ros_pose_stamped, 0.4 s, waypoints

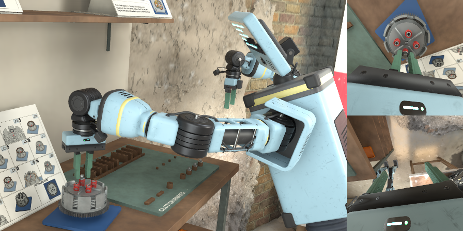R 417 -359 191, 0 0 -100, 11 -99 0, 100. L 502 597 123, 0 0 -100, 58 81 0, 19. Base. Camera -226 1566 602, 42 -88 -24, -89 -45 9
right_pose: {position: {x: 0.4168, y: -0.3585, z: 0.1914}, orientation: {x: -0.998, y: -0.056, z: 0.001, w: 0.002}}
right_gripper: {position: 0.1002}
left_pose: {position: {x: 0.5023, y: 0.5975, z: 0.1230}, orientation: {x: 0.305, y: 0.952, z: 0.002, w: 0.000}}
left_gripper: {position: 0.0190}
base: {forward: 0.0000, left: 0.0000, turn_left: 0.000}

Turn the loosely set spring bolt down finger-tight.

left_pose: {position: {x: 0.5023, y: 0.5974, z: 0.1230}, orientation: {x: 0.304, y: 0.953, z: 0.002, w: 0.000}}
left_gripper: {position: 0.0000}
